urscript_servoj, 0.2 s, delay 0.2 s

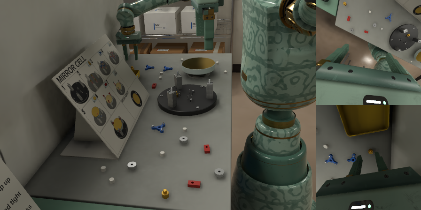R joints 92 41 -104 57 -109 90 -90, 584 -378 70, -1 1 -100, 98 -21 -1, 38. L joints 145 64 -111 119 164 -125 98, 352 297 343, 0 0 -100, 0 -100 0, 110. Torso joints 368. Base. Camera 494 1086 587, -1 -88 -48, -100 5 -8
servoj([1.6127, 0.7192, -1.8084, 0.9973, -1.9105, 1.5782, -1.5624]) # right
rq_move(167) # right
servoj([2.5350, 1.1159, -1.9450, 2.0851, 2.8601, -2.1875, 1.7176]) # left
rq_move(0) # left
set_torso([0.368])
set_base([0.000, 0.000, 0.0000])

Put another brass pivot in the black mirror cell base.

servoj([1.5661, 0.6844, -1.7971, 0.9024, -1.8988, 1.5410, -1.5575]) # right
rq_move(176) # right
servoj([2.5352, 1.1154, -1.9453, 2.0850, 2.8609, -2.1877, 1.7181]) # left
set_base([0.000, 0.000, 0.0001])
